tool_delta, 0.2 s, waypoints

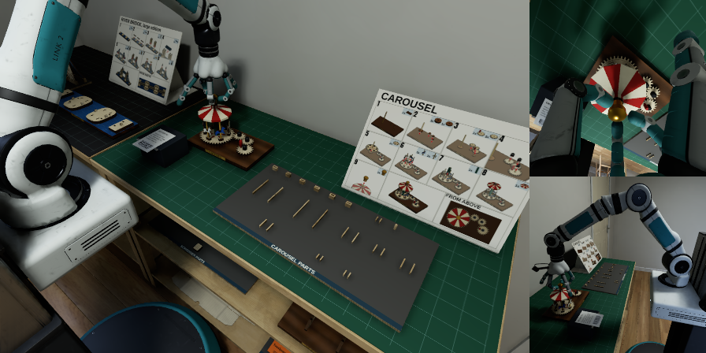R -164 480 954, 0 100 0, 61 0 -79, 31, tips 0 -24 133, 106 -34 135, 14 19 132, -15 19 132, -105 -34 135. Base. Camera 644, 1 65 76, 100 -1 0

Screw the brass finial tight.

R500500499500500449501t500500500i507498495m500501500r499500500l494498495 B500500500
